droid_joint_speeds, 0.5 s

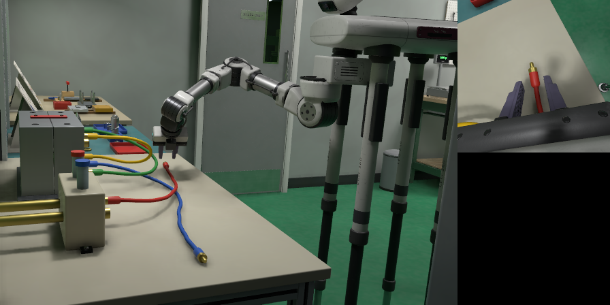R joints 50 107 -104 112 -103 101 141, 720 -112 904, 8 -62 -78, -99 -13 0, 34. Torso joints 610. Base. Camera 698 1577 1281, -11 -97 -21, -99 10 6

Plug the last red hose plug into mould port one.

[0.01, -0.07, -0.09, -0.02, -0.10, -0.07, 0.00, 0.69, 0.000, 0.000, 0.000, 0.000]
